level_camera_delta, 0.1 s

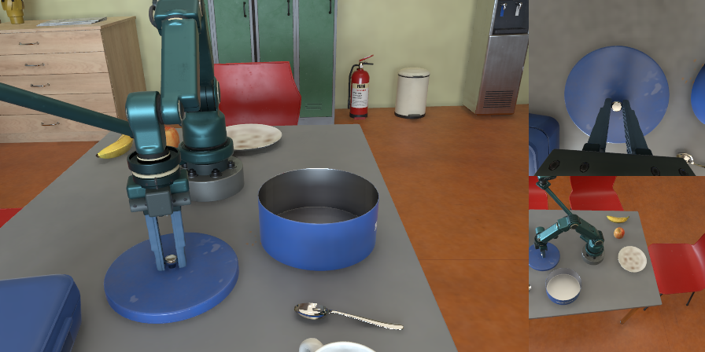R -158 385 537, 0 100 0, 98 0 20, 20. Camera 415, -2 43 90, 100 4 0

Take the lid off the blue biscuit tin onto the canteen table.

R500502500500500500520
